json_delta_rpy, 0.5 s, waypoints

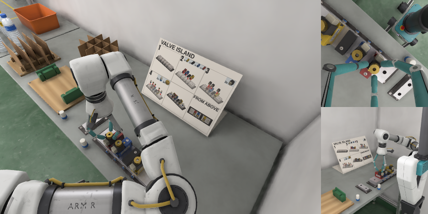R 381 -152 112, 0 0 -100, -17 98 0, 32, tips 0 -22 199, 20 12 200, -20 11 200. Base. Camera 215 -532 696, 51 42 -75, 65 -76 2

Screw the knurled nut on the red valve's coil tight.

{"arm": {"position": {"x": 0.6, "y": 0.5, "z": 0.4}, "rotation": {"roll": 0.1, "pitch": 0.1, "yaw": 19.5}, "thumb": {"thumb_x": 0.0, "thumb_y": -0.1, "thumb_z": 0.0}, "index": {"index_x": -0.2, "index_y": 0.0, "index_z": 0.0}, "middle": {"middle_x": -0.2, "middle_y": 0.0, "middle_z": -0.1}}, "base": {"forward": -0.7, "left": 0.1, "turn_left": 0.0}}
